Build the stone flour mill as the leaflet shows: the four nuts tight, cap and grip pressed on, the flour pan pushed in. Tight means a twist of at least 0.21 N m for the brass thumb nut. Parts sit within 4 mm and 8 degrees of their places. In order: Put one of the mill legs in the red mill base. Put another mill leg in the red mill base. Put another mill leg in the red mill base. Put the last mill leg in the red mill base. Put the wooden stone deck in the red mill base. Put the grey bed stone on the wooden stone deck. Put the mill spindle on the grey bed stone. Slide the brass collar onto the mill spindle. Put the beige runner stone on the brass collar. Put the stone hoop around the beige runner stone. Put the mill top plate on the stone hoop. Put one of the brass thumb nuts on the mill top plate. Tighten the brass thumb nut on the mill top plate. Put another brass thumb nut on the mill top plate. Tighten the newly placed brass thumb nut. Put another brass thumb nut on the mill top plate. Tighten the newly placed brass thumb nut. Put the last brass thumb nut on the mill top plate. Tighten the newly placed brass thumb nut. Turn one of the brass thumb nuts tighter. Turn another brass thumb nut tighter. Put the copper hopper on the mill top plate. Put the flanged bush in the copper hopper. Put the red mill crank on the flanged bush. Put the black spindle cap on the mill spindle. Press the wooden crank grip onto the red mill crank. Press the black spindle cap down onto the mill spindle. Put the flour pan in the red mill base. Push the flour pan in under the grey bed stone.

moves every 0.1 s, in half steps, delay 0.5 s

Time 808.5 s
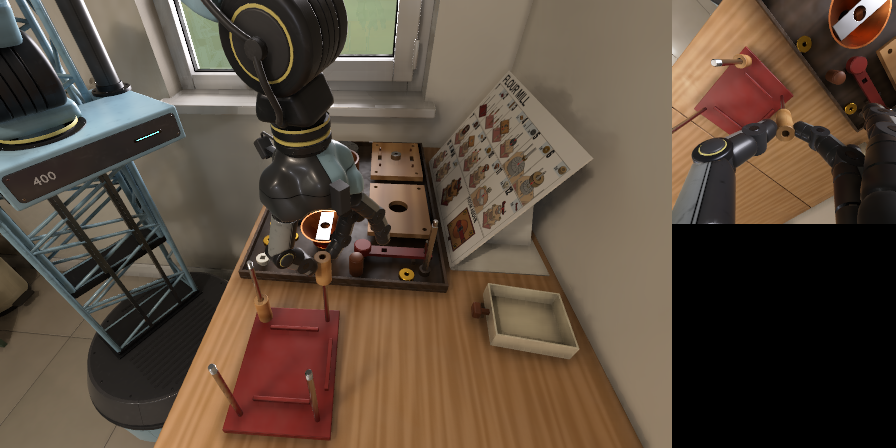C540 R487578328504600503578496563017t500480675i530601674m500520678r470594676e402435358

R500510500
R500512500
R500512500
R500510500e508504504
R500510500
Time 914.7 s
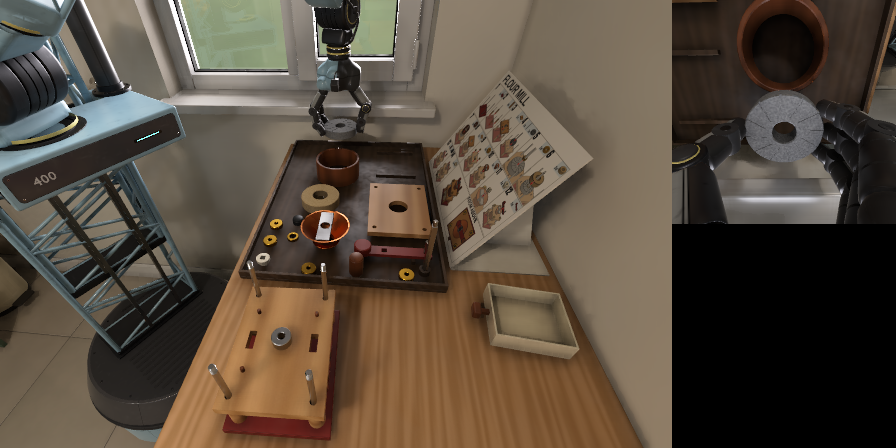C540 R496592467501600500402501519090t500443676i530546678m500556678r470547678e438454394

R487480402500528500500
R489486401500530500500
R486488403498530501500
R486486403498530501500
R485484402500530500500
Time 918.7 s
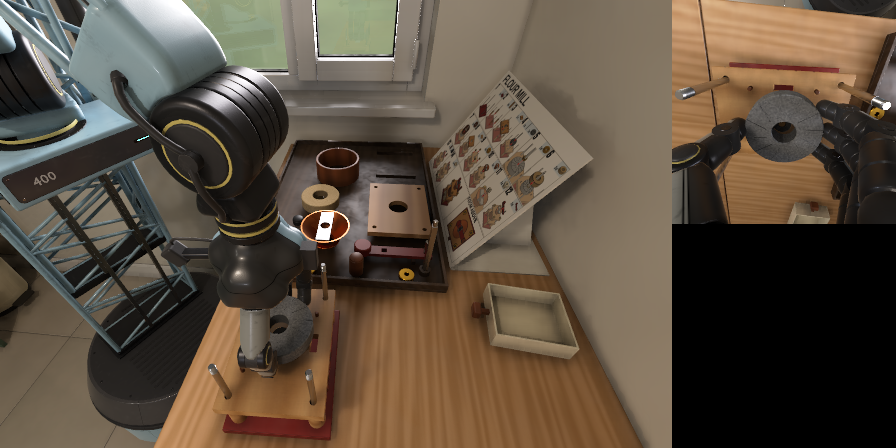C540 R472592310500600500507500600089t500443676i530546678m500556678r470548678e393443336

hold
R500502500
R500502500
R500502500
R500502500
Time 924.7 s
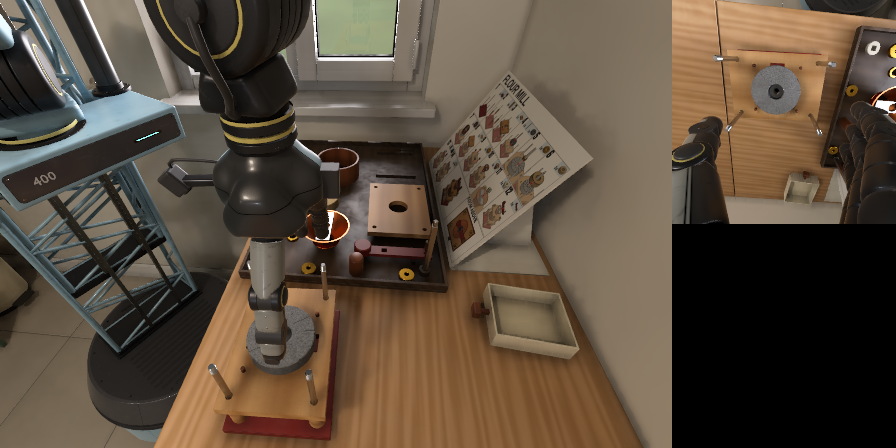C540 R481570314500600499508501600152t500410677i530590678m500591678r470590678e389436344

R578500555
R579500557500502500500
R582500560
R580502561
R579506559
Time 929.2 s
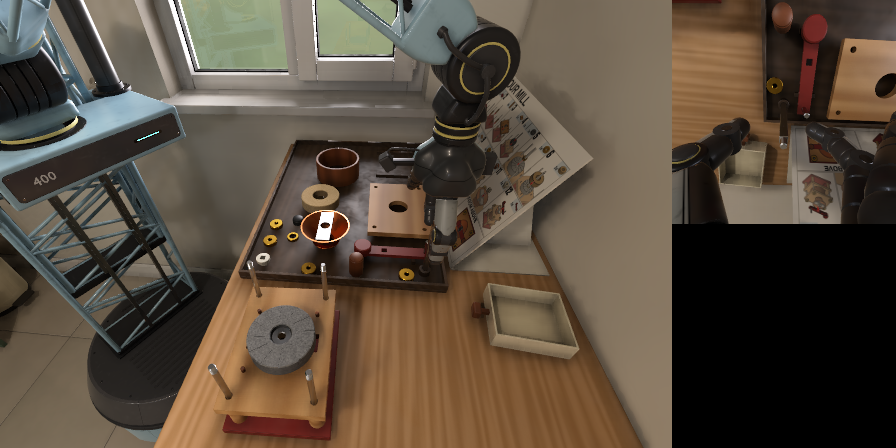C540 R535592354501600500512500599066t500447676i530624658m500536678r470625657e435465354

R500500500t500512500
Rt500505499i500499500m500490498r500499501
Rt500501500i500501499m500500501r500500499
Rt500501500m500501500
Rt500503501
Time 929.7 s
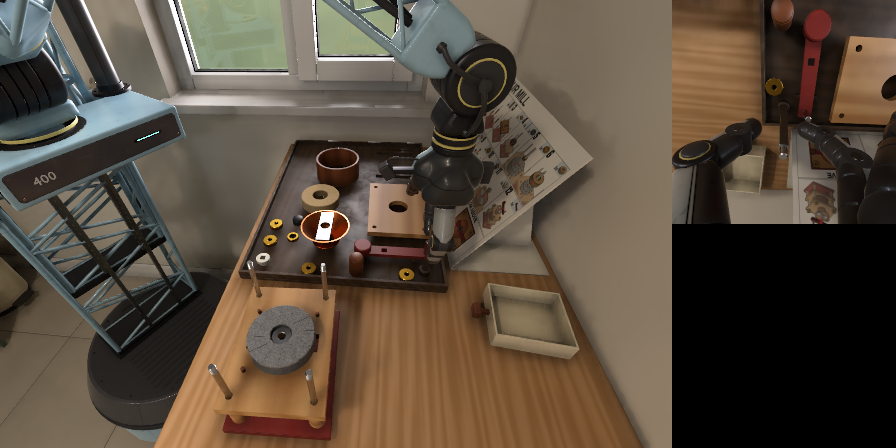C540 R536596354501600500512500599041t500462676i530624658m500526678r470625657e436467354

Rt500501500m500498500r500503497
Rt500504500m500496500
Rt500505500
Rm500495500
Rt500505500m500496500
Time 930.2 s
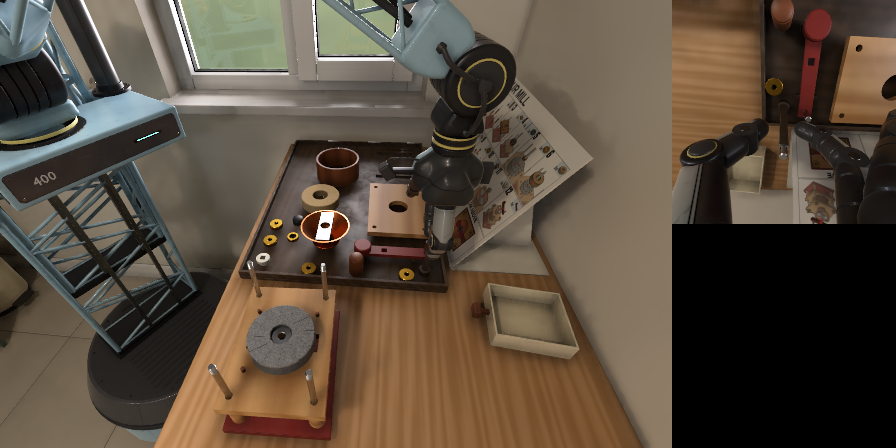C540 R536596354501600500512500599032t500469676i530622660m500524678r470621660e436467354

Rt500505500m500495500
Rt500505500m500495500
Rt500505500m500495500
Rt500505500m500495500
Rt500505500m500495500
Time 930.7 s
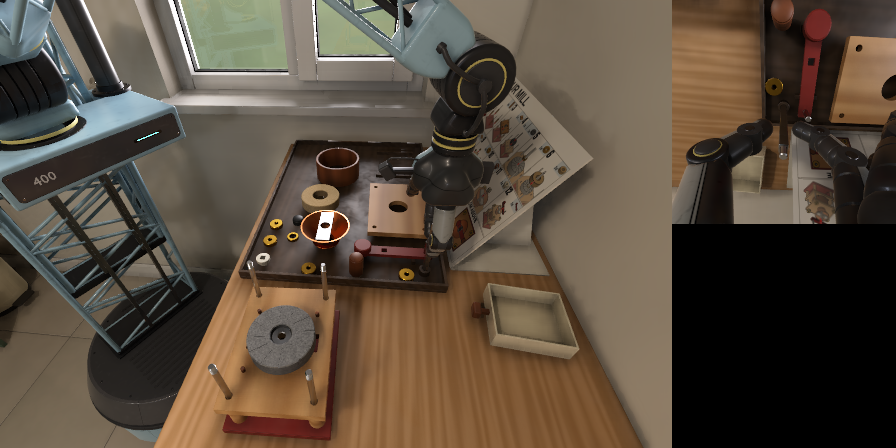C540 R536596354501600500512500599022t500475676i530623659m500520678r470621661e436467354

Rt500505500m500495500
Rt500503499m500496498
Rt500508496i500499501m500486493r500501499
Rt500514493i500495504m500477488r500497502
Rt500516492i500492507m500475487r500494505
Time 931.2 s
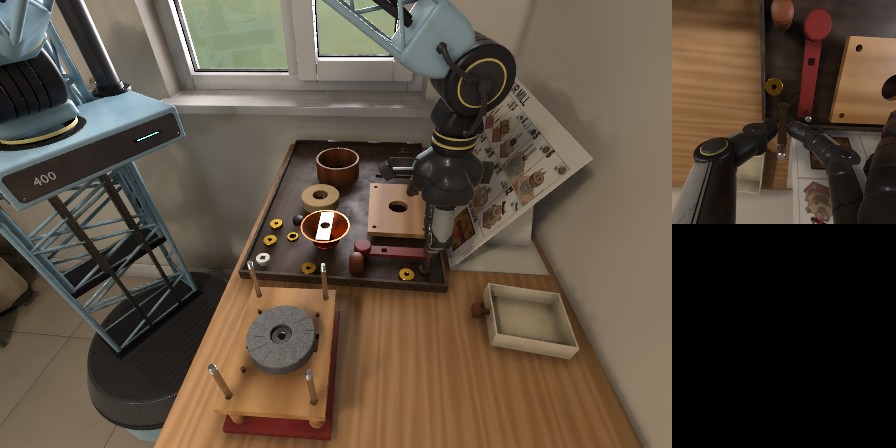C540 R536596354501600500512500599009t500481676i530623659m500513678r470621661e436467354

Rt500516493i500491507r500493505
Ri500492506r500495503
Ri500492506r500496503
Ri500493504r500494504
Rr500493504
Ri500498501r500497502
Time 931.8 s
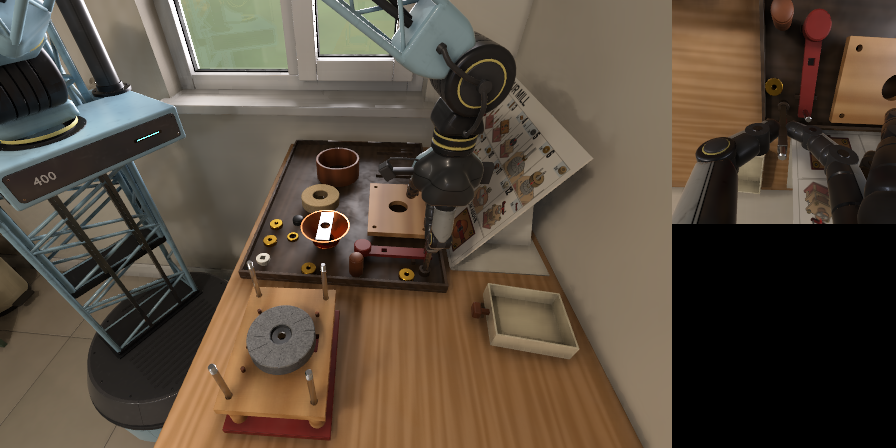C540 R536596354501600500512500599004t500484675i530618663m500511677r470615665e436467354

Ri500495503r500498501
Ri500493504r500497502
Ri500495503r500498501
Ri500497501r500498501
Ri500498501
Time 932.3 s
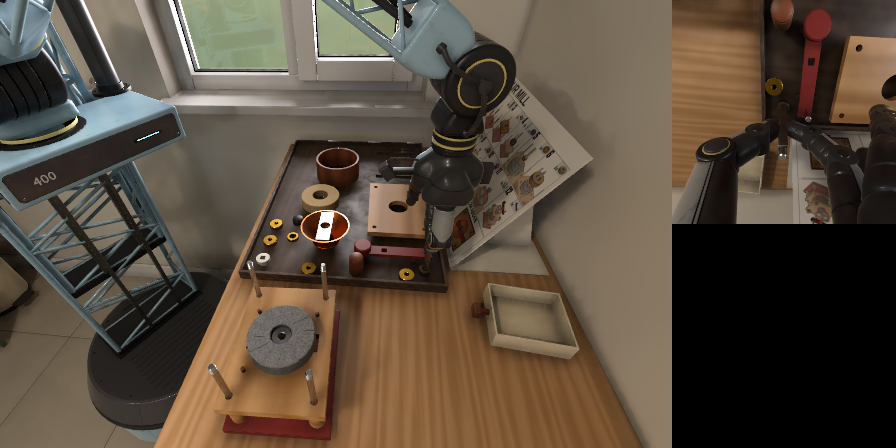C540 R536596354501600500512500599004t500484675i530606671m500511677r470606671e436467354

hold
Ri500497501r500498501
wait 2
R500496500i500498501r500498501
R499492498
R499488498
R497486500
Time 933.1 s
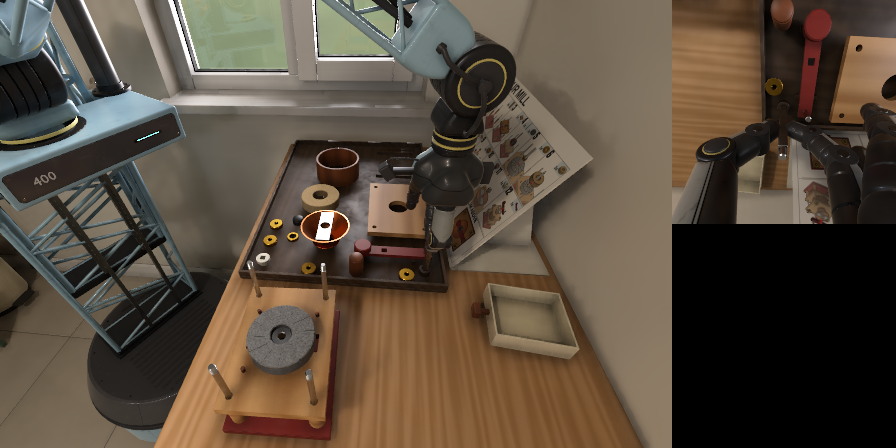C540 R536596354501600500512500599004t500484675i530598675m500511677r470602674e436467354

R498486501
R500486500
R500486500
R500486500
R498486501
R498488501
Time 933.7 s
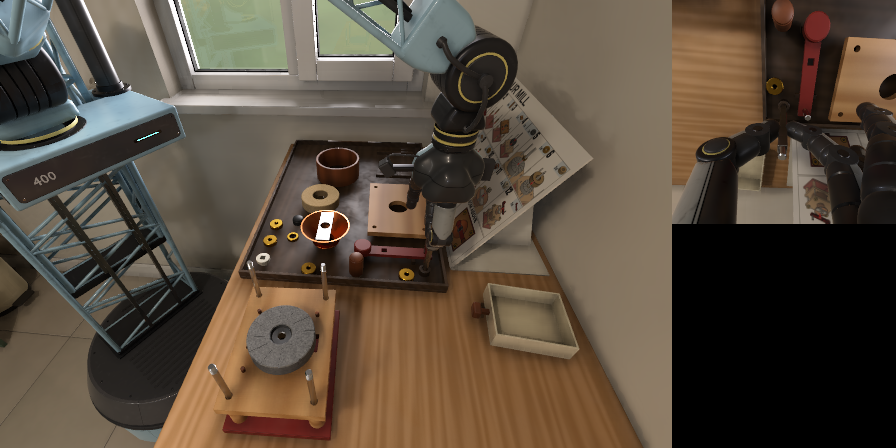C540 R536594354501600500512500599004t500484675i530595676m500511677r470600675e435466354

R498488501
R500486500
R500486500
R500486500
R499488498
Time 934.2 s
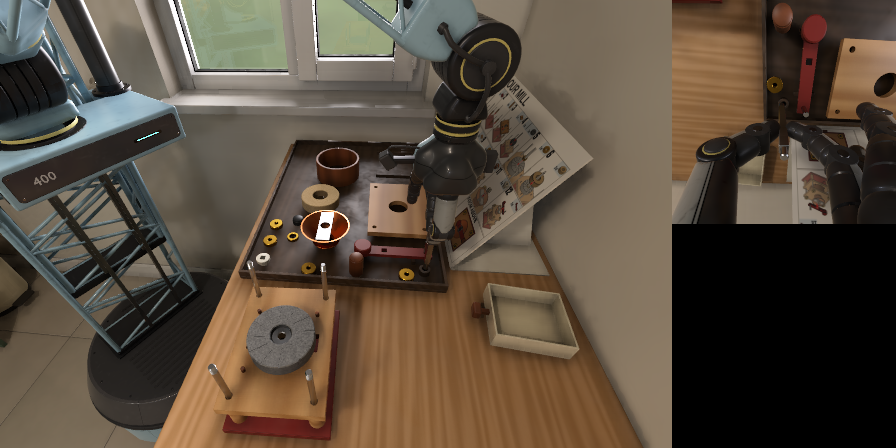C540 R536590354501600500512500599004t500484675i530595676m500511677r470600675e434465355

hold
hold
hold
R499492498
R497480497
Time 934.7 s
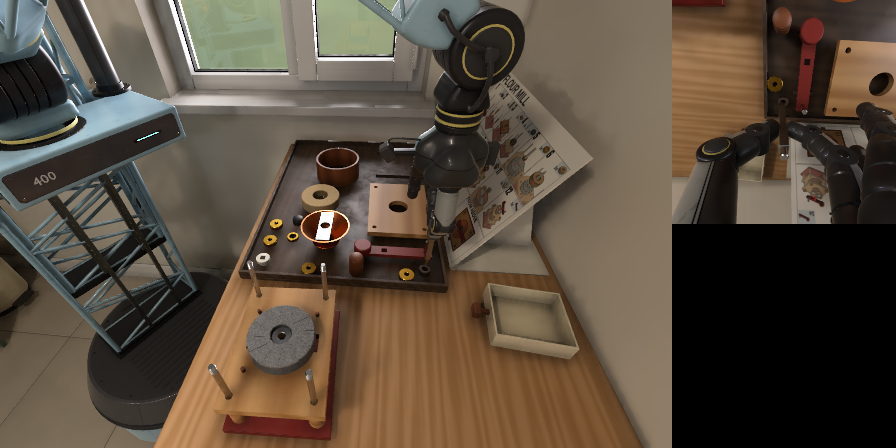C540 R535587355501600500512500599004t500484675i530595676m500511677r470600675e433463355

R495460494
R492444491
R493428488
R491420489
R486416486
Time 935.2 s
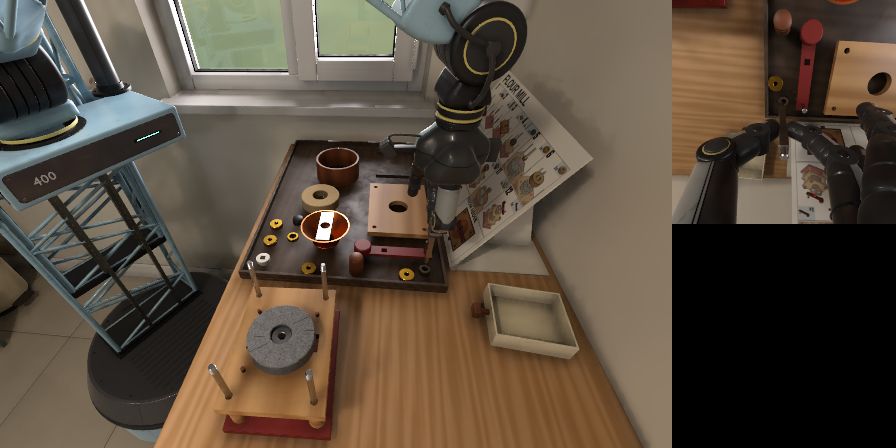C540 R535586354501600500512500599004t500484675i530595676m500511677r470600675e433463355

R478416482
R464424472501498502500
R454438468
R443460461
R437478458
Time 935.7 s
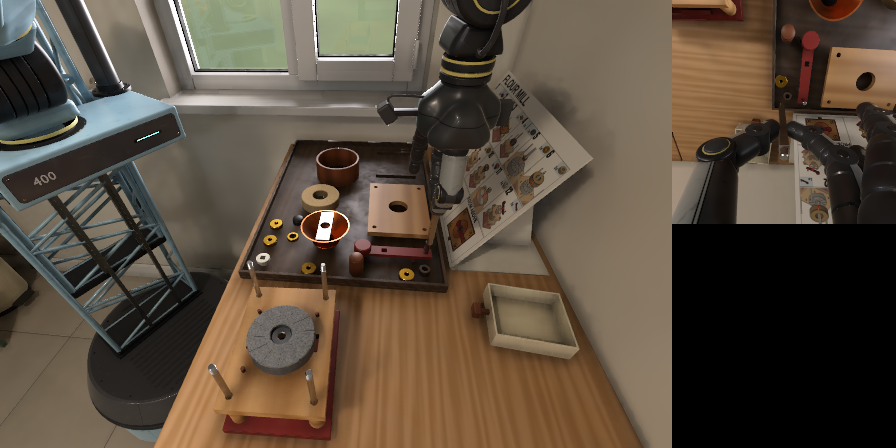C540 R533569352501600500511500599004t500484675i530595676m500511677r470600675e427456356

R431490453
R430496452501498502500
R430498452
R430498452
R430498452501498502500
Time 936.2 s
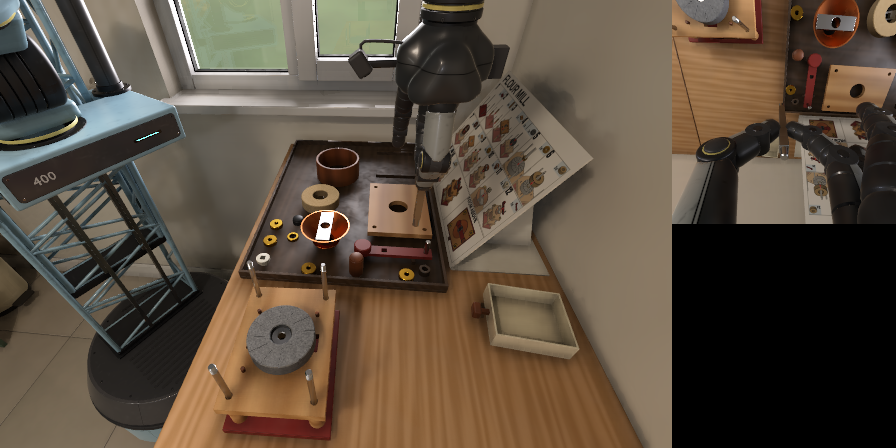C540 R522554344501600500511499599004t500484675i530595676m500511677r470600675e415446355

R430498452
R430500452
R430498452
R430496452501498502500
R430496452
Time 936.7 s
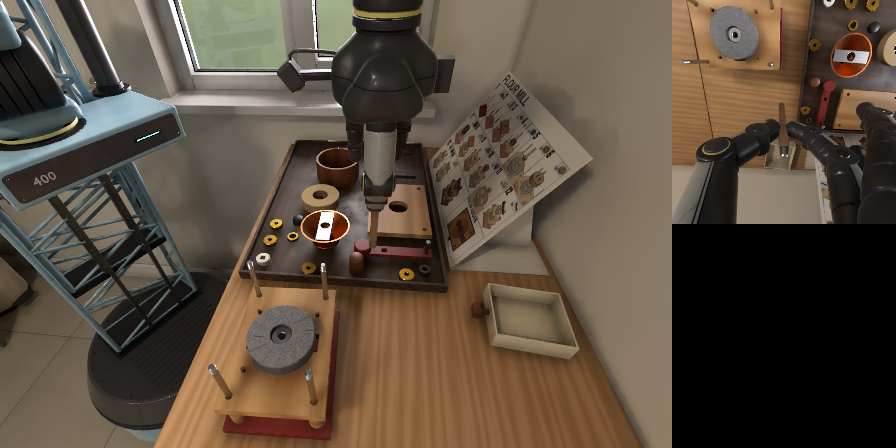C540 R505553332501600501509499600004t500484675i530595676m500511677r470600675e402438352

R431508453
R436524459500500500500e463494483
R452546469e480504475
R470562478e499514473
R487568487e513520474
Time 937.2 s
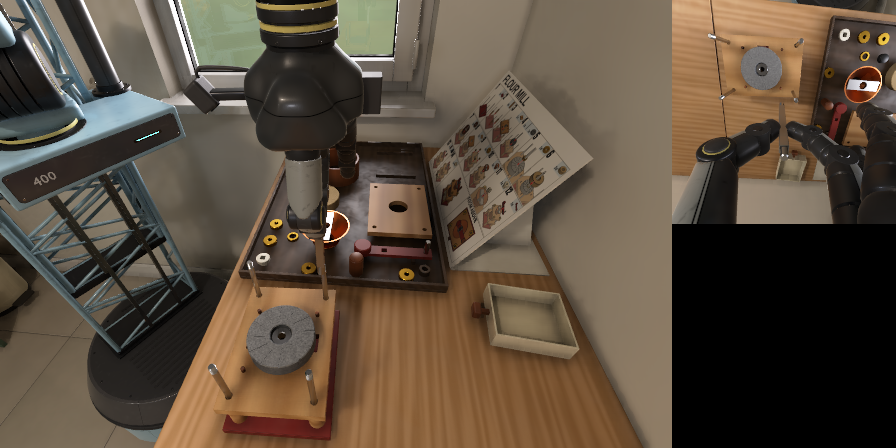C540 R486553319500600502508498600004t500484675i530595676m500511677r470600675e389433350

R494564492e517520476
R496548495e515516483
R497528497e510510490
R499512498500500500500e505504496
hold
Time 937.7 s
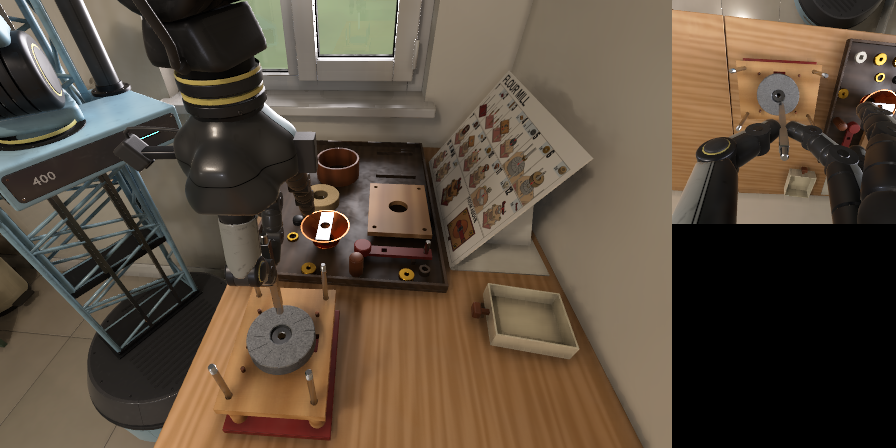C540 R474563311500600502507498600004t500484675i530595676m500511677r470600675e382432346

hold
hold
hold
R496500498502500499500
R495502497503500497500
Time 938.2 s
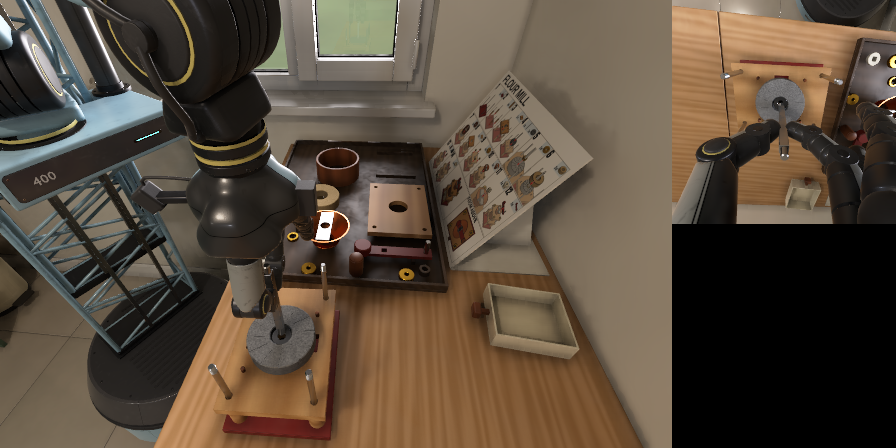C540 R473572310500600502507498600004t500484675i530595676m500511677r470600675e385436342

R495504497
R497506497
R500504500
R498504501
hold
R498502501
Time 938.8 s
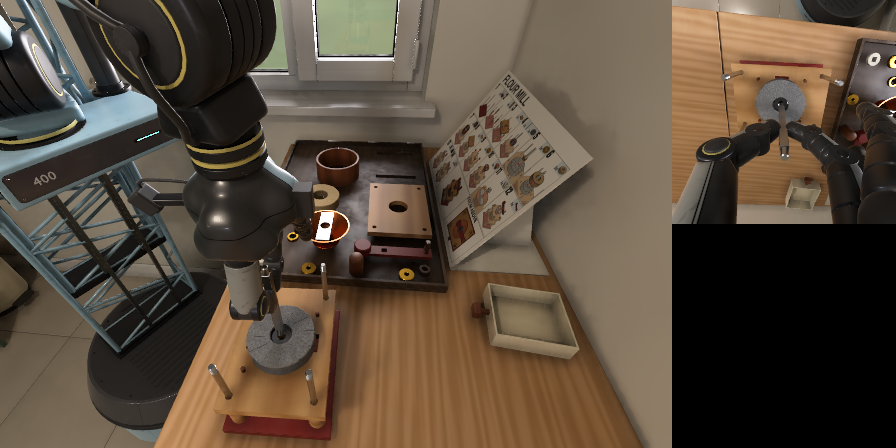C540 R473573310501600503507497600004t500484675i530595676m500511677r470600675e385436341

R500502500
R500504500
R500504500
R499504498
R499504498
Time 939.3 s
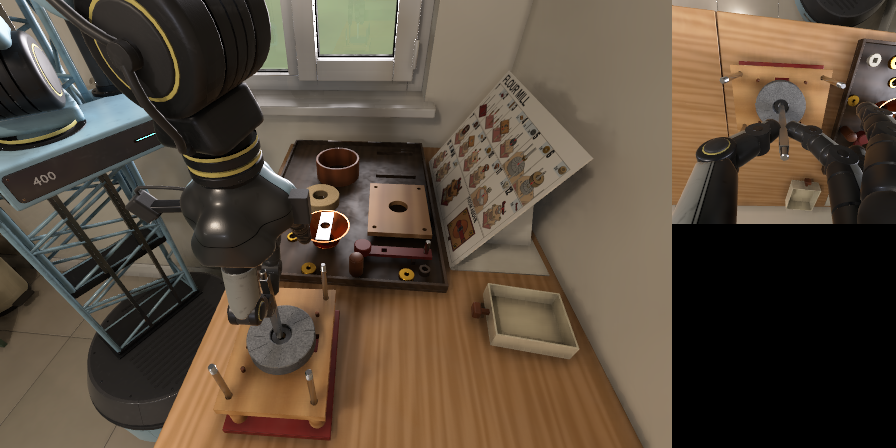C540 R472574309501600504507496600004t500484675i530595676m500511677r470600675e385436340

R500506500
R501506502
R501506502
R500506500
hold
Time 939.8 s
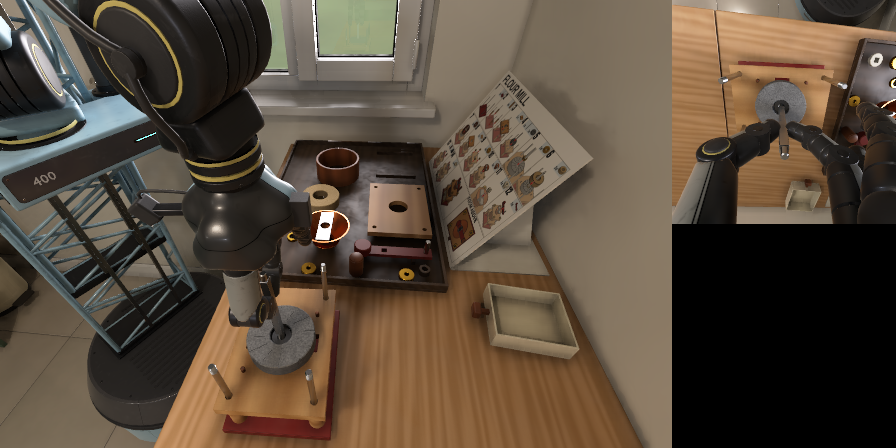C540 R472575309501600504507496600004t500484675i530595676m500511677r470600675e385437340

R500504500
R500506500
R500508500
R500506500
R500498500
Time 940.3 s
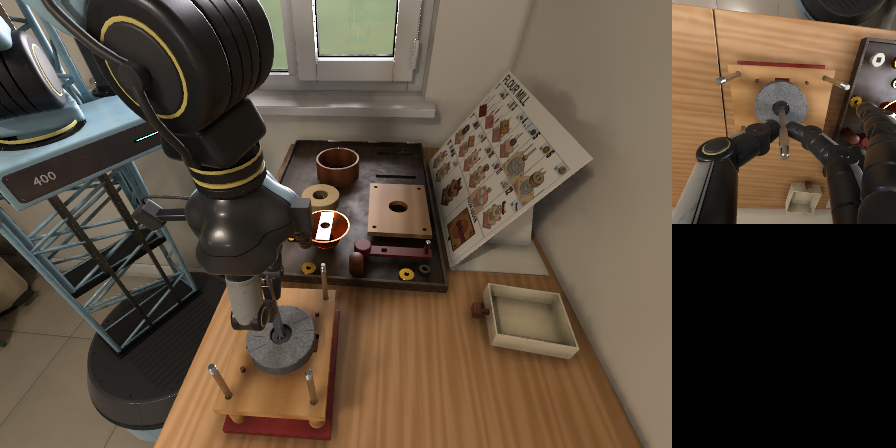C540 R472577309501600504507496600004t500484675i530595676m500511677r470600675e386438339

hold
R500500500
hold
hold
hold
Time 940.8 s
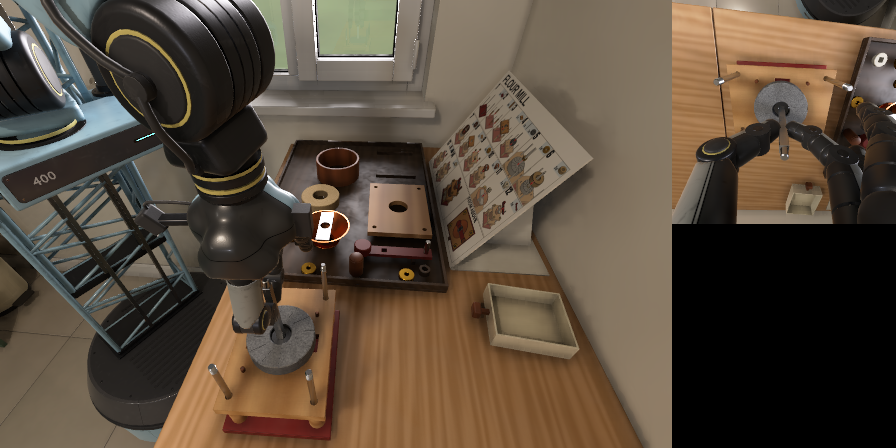C540 R472578309501600504507496600004t500484675i530595676m500511677r470600675e386438339

Rt500514494m500480490r500499500
Rt500502501i500504498m500488496r500503498
Rt500475509i500515492m500517506r500512492
Rt500442507i500523486m500552508r500520487
Rt500435502i500522485m500574502r500522484
Rt500447495i500515489m500562495
Rt500467492i500510492m500537492
Rt500485495
Rt500491496
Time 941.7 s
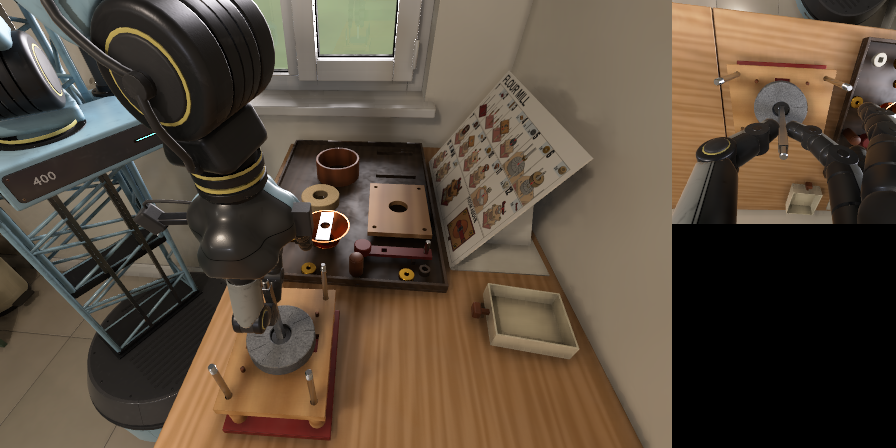C540 R472578309501600504507496600008t500480678i530599674m500512678r470602673e386438339

Rt500495497
Rt500496498
hold
R497498500t500501500m500498500
R490494500t500506500m500495500
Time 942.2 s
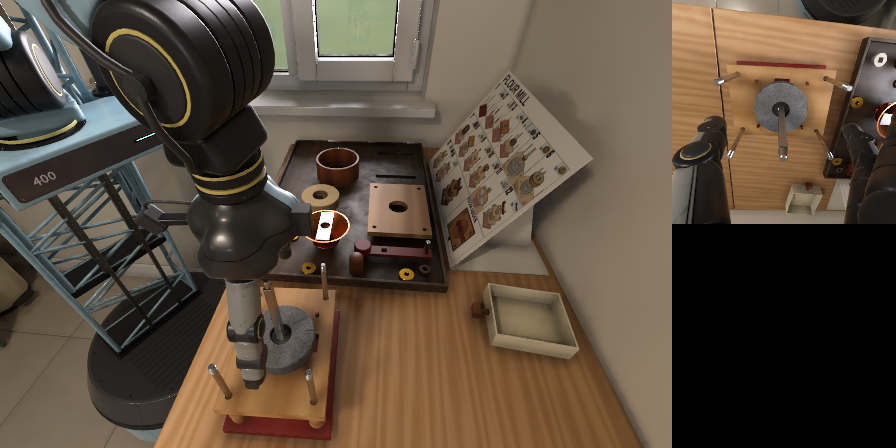C540 R472578309501600504507496600152t500412678i530624657m500589679r470624657e386438339

R480488501t500509500m500491499
R464476501t500510499m500490499
R451468509500498500500t500510499m500490499
R444466530500496500500t500509500m500490500
R450472556498492501500t500507500m500490500
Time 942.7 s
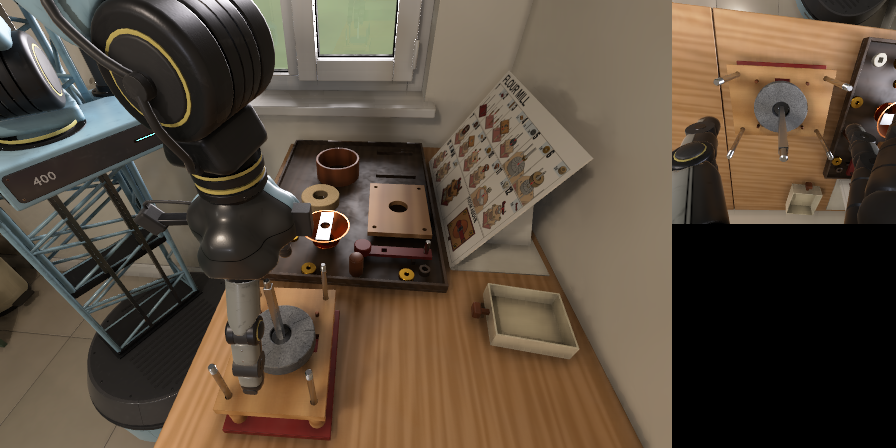C540 R472578309501600504507496600152t500408676i530625657m500590679r470624657e386438339

R463484574497488503500t500506500m500489500
R473494584497486503500t500506500m500489500
R481500588498486501500t500507500m500489500
R485502589498486501500t500508500m500489500
R495504589498486501500t500508500m500488500
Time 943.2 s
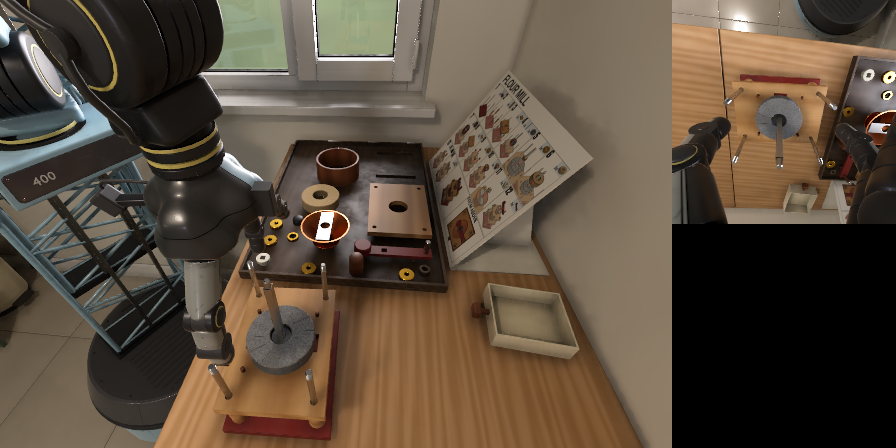C540 R463572312502600503506497600129t500422676i530625657m500575678r470624657e378431345

R505504589500486503500t500509500m500488500
R517506587501488502500t500509500m500488495
R522508588502488499500t500509500m500488490
R522512588502488499500t500509500m500489486
R518514589501490502500t500509500m500490487
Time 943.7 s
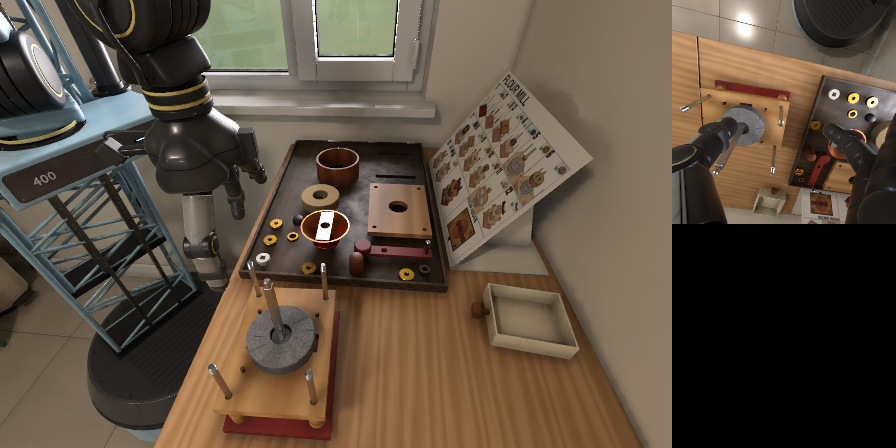C540 R456570333501600500494500600104t500431676i530625657m500559678r470624657e373424359

R523512585501490502500t500509499m500490491
R527514584500490500500t500510495m500497496
R528524578502488499500t500511489m500498498
R524540571502490499500t500511485m500497500
R519560552502492499500t500510486m500497500
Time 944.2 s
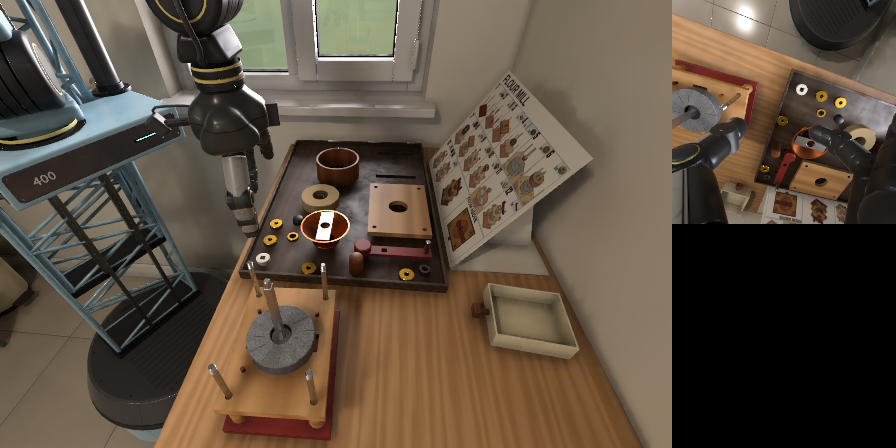C540 R459572355500600500483500599073t500443676i530625657m500539669r470624657e377422365

R513574535t500510491
R510582518t500503500m500497499r500500501
R505582506i500497503m500491497r500497503
R500578503t500496500i500499500m500499500r500501500
R497568503t500501498m500502501
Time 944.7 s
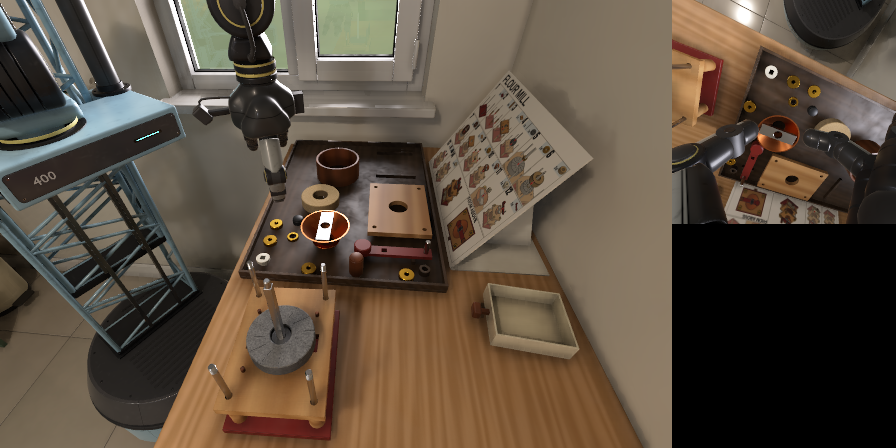C540 R466578376500600500474500597049t500459667i530625657m500531660r470624657e387425368

R497548500i500502498
R499530498t500503499
R499512498t500503499
Rt500503500
hold
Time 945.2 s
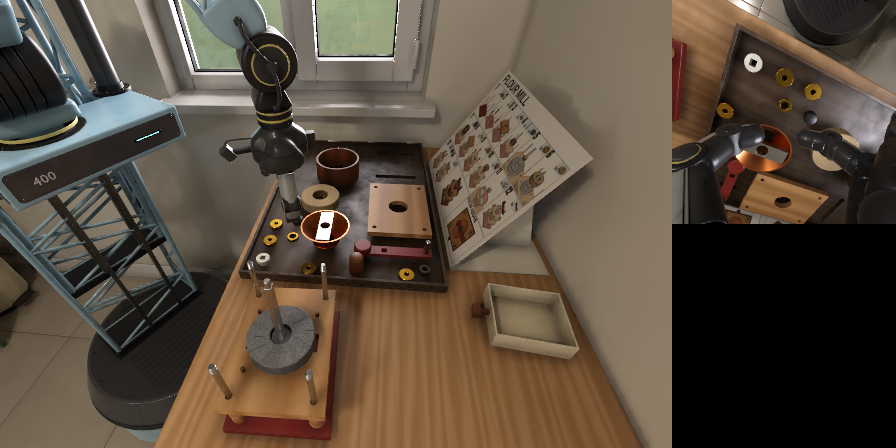C540 R468598381500600500472500596035t500465661i530623659m500524658r470623658e404434364

hold
Rt500501500
hold
hold
hold
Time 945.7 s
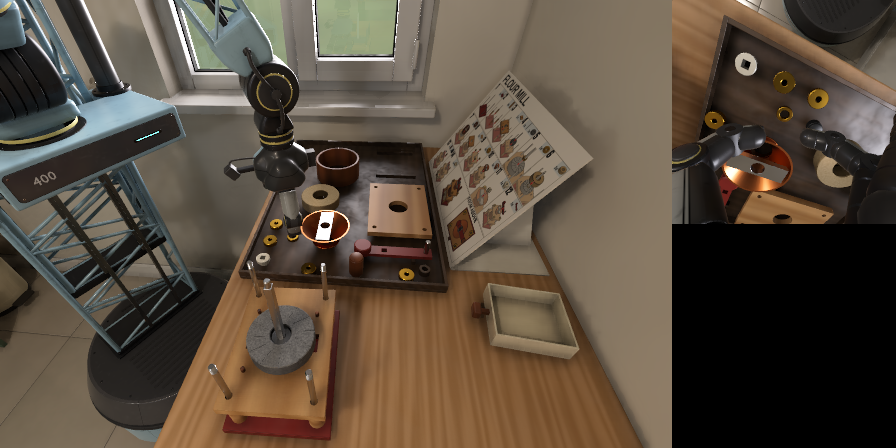C540 R468606381500600500472500596037t500468658i530625656m500528660r470625657e410438364

R499504498501498502500
R496508498
R496510498504498502500
R498510501504496502500
R500512500504496502500
R500512500503496500500
R500512500503498500500
R499512498503498500500
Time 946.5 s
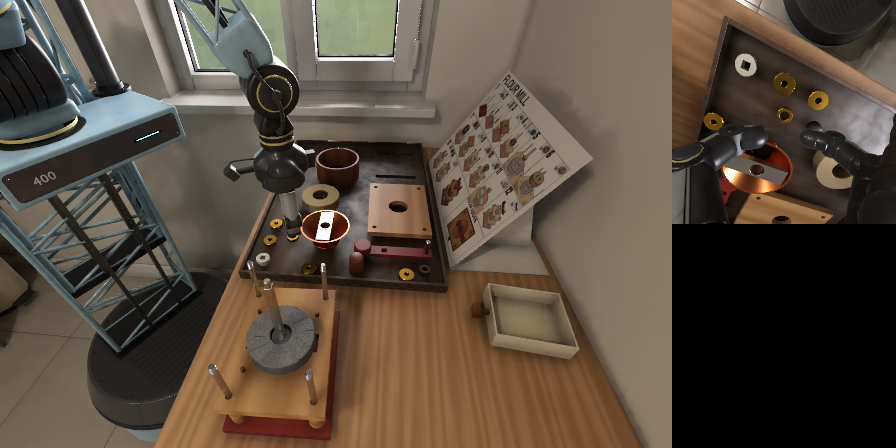C540 R467606381500600501472499596036t500469658i530625657m500528660r470625657e410438363

R499512498504498502500
R500512500
R500512500503498500500
R500512500
R499512498
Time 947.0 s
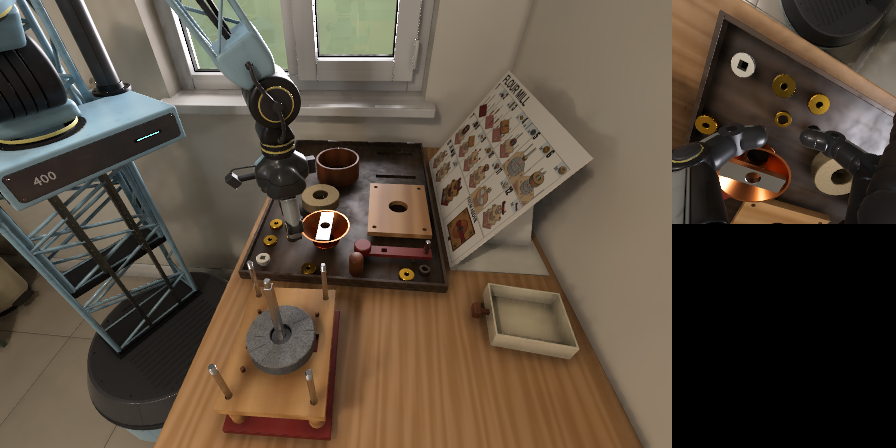C540 R467609381498600504469496595036t500469658i530625657m500528660r470625657e412441359

R497512500
R498512501501498502500
R500512500
R499514498
R498514501
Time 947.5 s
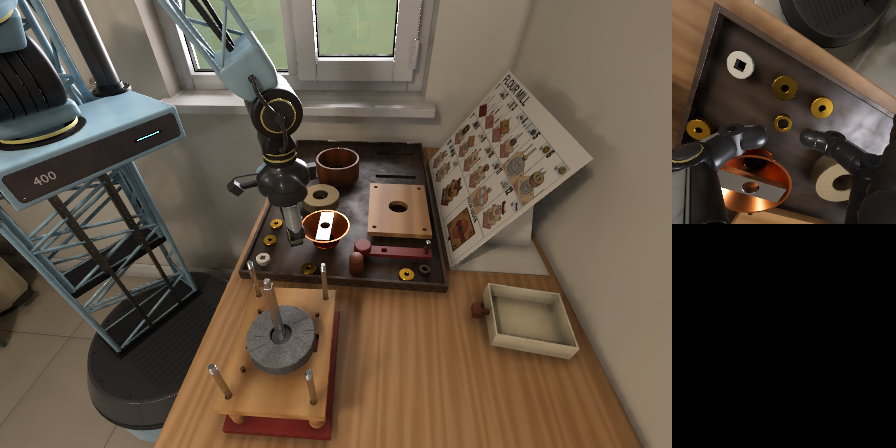C540 R467613381498600506467493594036t500469658i530625657m500528660r470625657e413444356

R498510501
R500508500
hold
R500502500
hold
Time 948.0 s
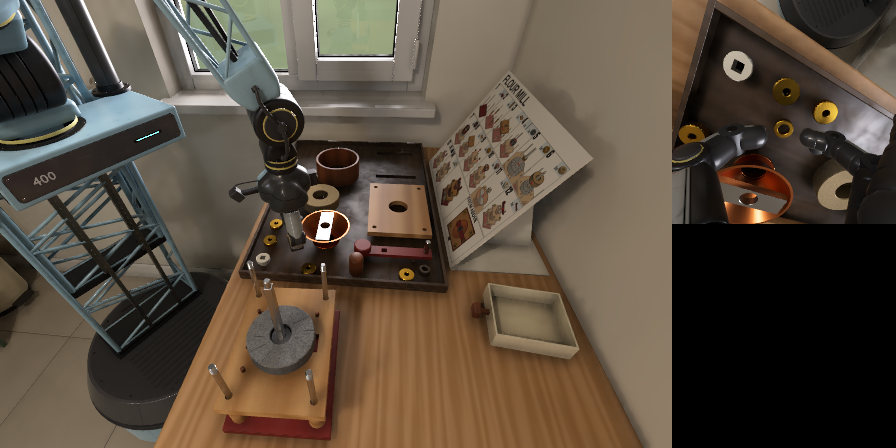C540 R467616381497600507467492594036t500469658i530625657m500528660r470625657e416446355

hold
R503500500
R503502500
R503502500
R503502500
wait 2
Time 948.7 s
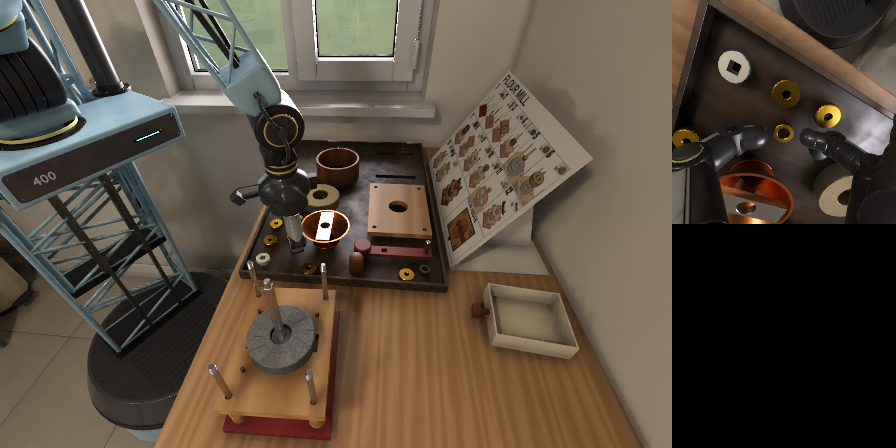C540 R467618381497600507467493594036t500469658i530625657m500528660r470625657e417447355

hold
hold
hold
R500502500
hold
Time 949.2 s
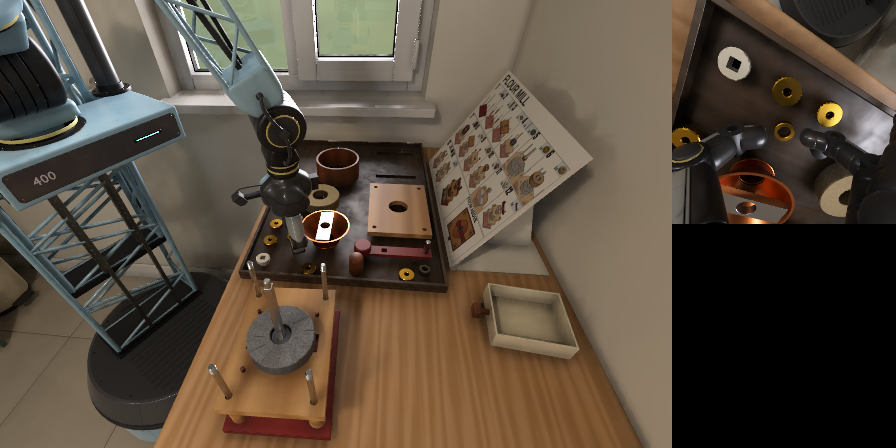C540 R467618381497600507467493594036t500469658i530625657m500528660r470625657e418448355

R500502500
R500502500
hold
R500502500
hold
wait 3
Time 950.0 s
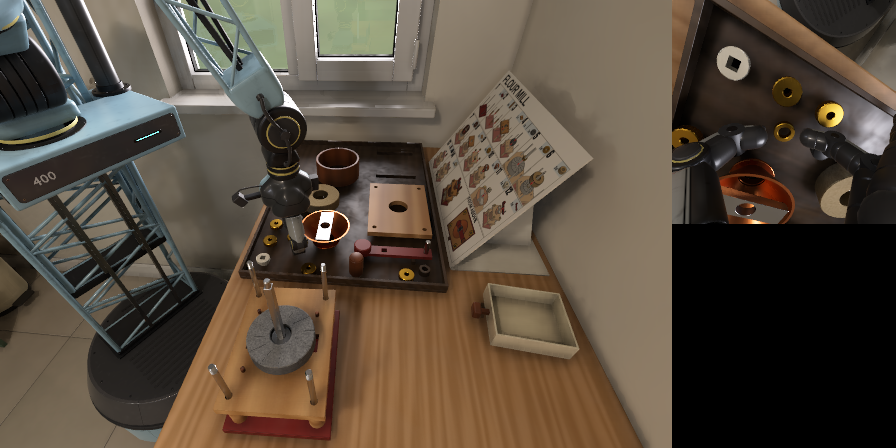C540 R467619381497600507467493594036t500469658i530625657m500528660r470625657e418448355

R500502500
hold
R500502500
R500502500
hold
R500502500
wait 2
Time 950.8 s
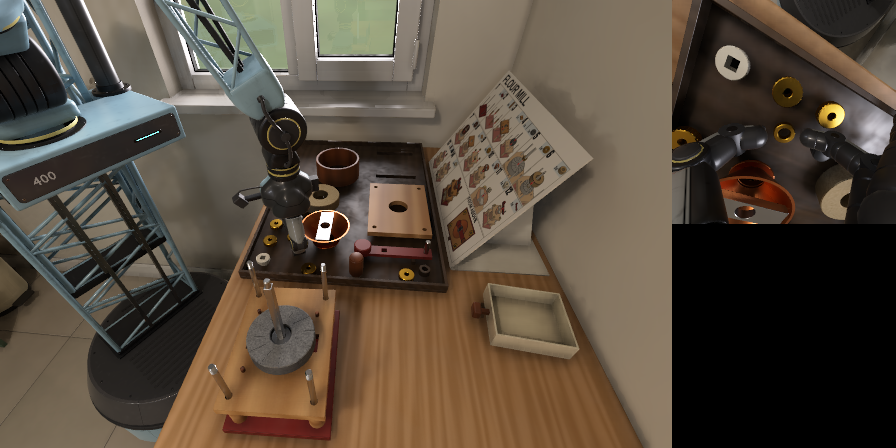C540 R467619381497600507467493594036t500469658i530625657m500528660r470625657e419449355

R498502501
hold
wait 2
Rt500503500m500496500
Rt500505500m500495500
Rm500495500
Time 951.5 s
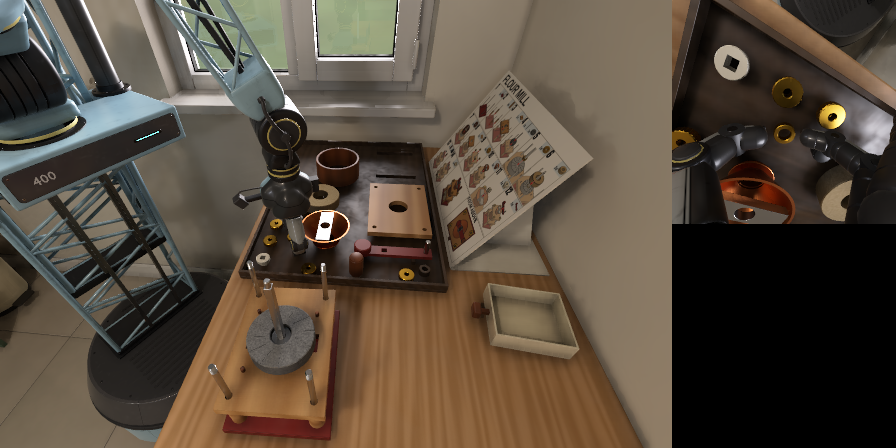C540 R467620381497600507466493594035t500469658i530625657m500528660r470625657e419449355

Rm500495500
Rt500503500m500495500
Rm500495500
Rt500503500m500495500
Rt500504500m500495500
Rt500501500m500499500
Ri500498502m500497498r500498502
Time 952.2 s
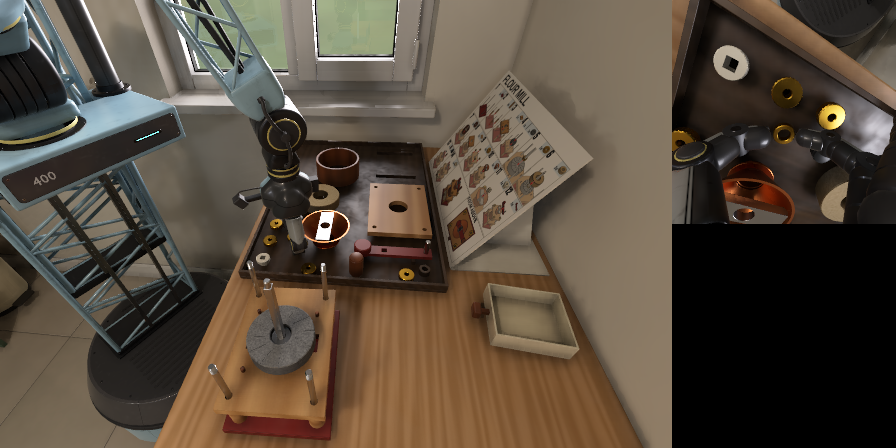C540 R467620381497600507466493594026t500474658i530625657m500523660r470625657e419449355

Rt500502498i500493506m500495497r500493506
Ri500493506
Rt500503499i500493506m500495498r500492506
R500502497i500492506r500492506
Rr500492506
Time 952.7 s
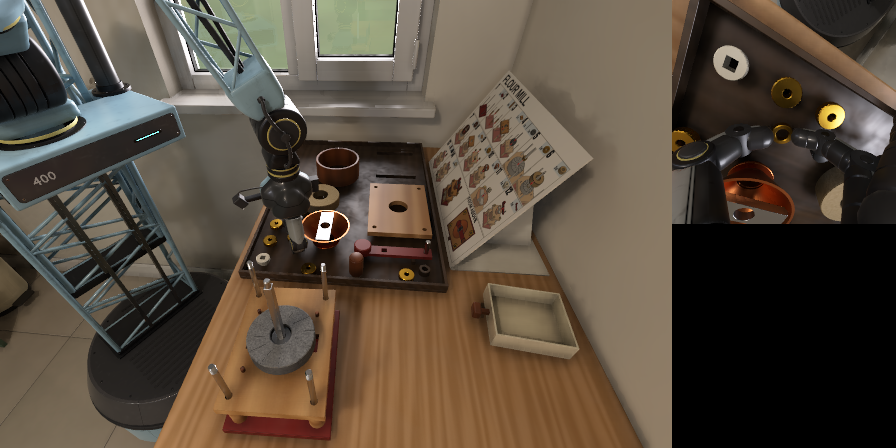C540 R467620381497600507467493594019t500476658i530625657m500518661r470625657e419449355

Ri500492506r500492505
R499502498499500498500i500492506r500492505
hold
Rr500493504
R502502499
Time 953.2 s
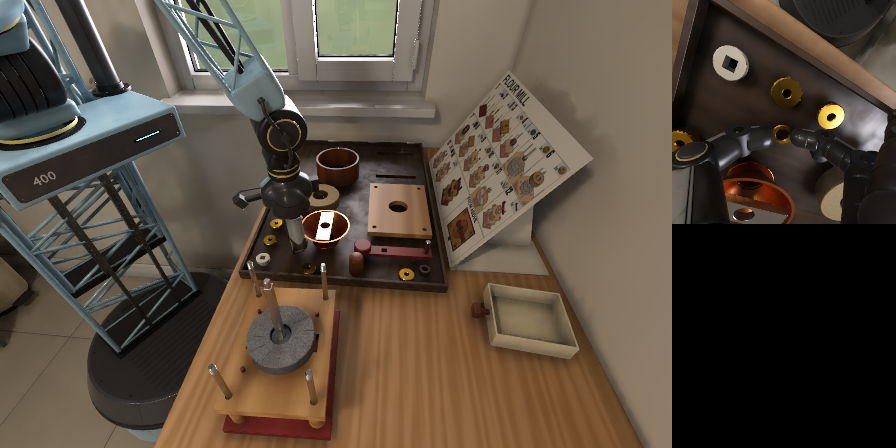C540 R467620381497600507467492594018t500476658i530621660m500517660r470614665e419449355

hold
hold
R500496497
R500492497
R500486497t500503499i500492506m500495499r500498501
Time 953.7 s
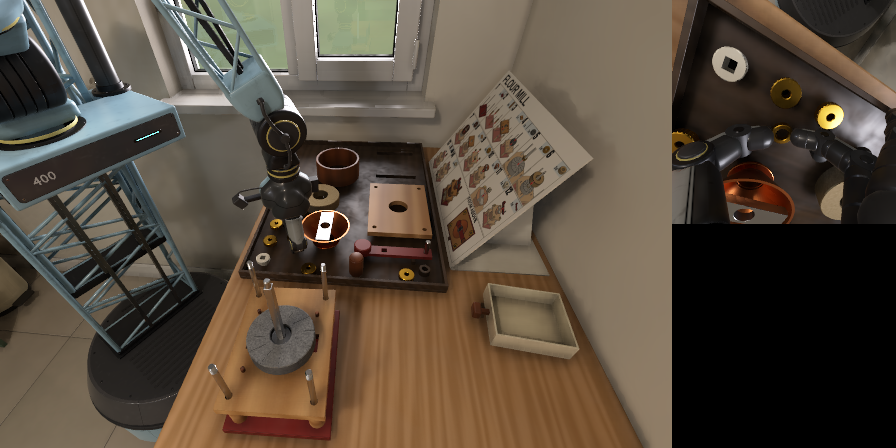C540 R467620381496600508467491594018t500476658i530620661m500517660r470604672e419449354

R500482500i500492505r500498501
R500480500t500504499i500492505
R500480503i500492505m500495498
R501478502t500504498i500492505
R500476500
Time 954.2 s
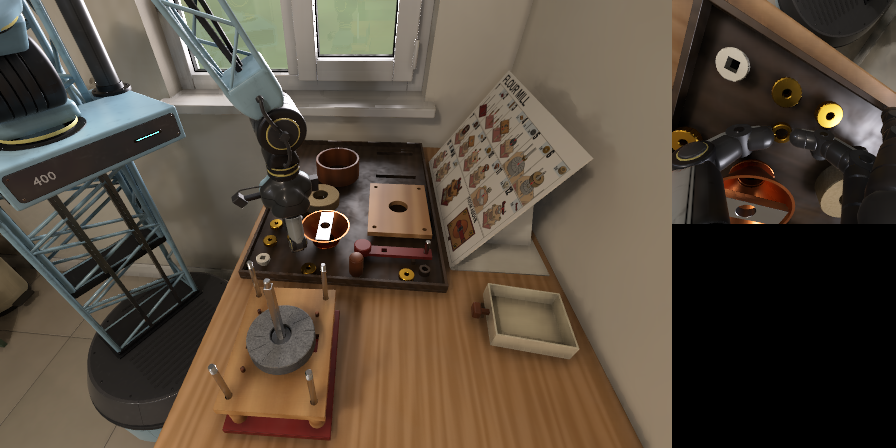C540 R467618381497600508467492594017t500477658i530616664m500516659r470602673e418449354

R499474498
R499472498
R502470499
R500472500
R498482501
